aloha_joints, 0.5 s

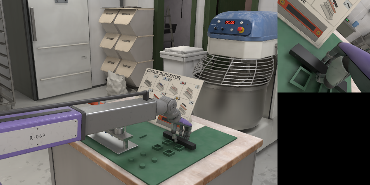R joints 1 84 311 1 -47 -1, 950 0 934, 0 0 -100, 100 -1 0, 23, tips 15 24 122, 21 62 122, 4 62 123, -13 62 119, -28 59 108. Torso joints 712. Base. Camera -36 -784 1550, 65 70 -30, 74 -68 0
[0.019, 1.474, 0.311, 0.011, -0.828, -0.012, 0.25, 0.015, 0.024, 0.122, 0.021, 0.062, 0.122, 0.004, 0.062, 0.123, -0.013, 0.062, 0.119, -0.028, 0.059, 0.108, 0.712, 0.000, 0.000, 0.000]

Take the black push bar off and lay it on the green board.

[0.019, 1.464, 0.312, 0.010, -0.817, -0.012, 0.28, 0.015, 0.023, 0.122, 0.021, 0.063, 0.122, 0.004, 0.063, 0.123, -0.013, 0.063, 0.119, -0.028, 0.061, 0.108, 0.712, 0.000, 0.000, 0.000]
